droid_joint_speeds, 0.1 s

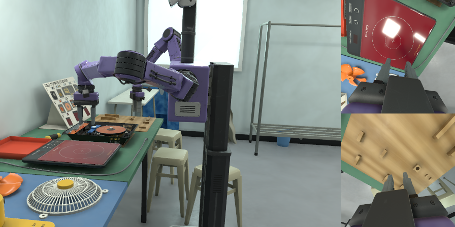R joints 170 40 -36 119 -33 -41 -42, 339 -495 82, 0 1 -100, 69 -72 0, 28. L joints 120 52 63 112 -45 -97 -2, 465 206 178, 0 0 -100, -100 -7 0, 41. Torso joints 735. Base. Camera 109 1468 510, 1 -98 -22, -100 -1 4

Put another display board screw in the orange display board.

[0.32, 0.15, -0.94, -0.43, 0.38, -0.08, -3.23, 0.67, -0.02, 0.01, 0.00, -0.01, -0.02, 0.01, -0.02, 0.57, 0.004, 0.000, 0.000, 0.00]
